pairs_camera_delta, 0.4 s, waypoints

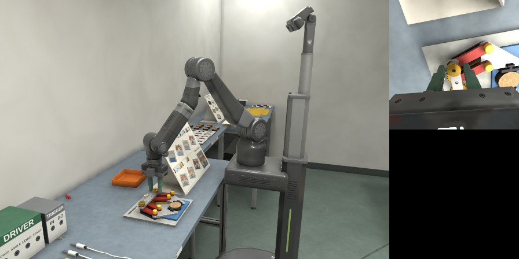R -177 271 1332, 1 97 24, 92 9 -39, 36. Base. Camera 644, 0 -97 -24

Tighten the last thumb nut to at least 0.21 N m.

position x=+5 y=-55 z=-27 rotation rx=+0.0 ry=+0.5 rz=+0.0 grip=+62 | base forward=+0 left=+0 turn_left=+0.0
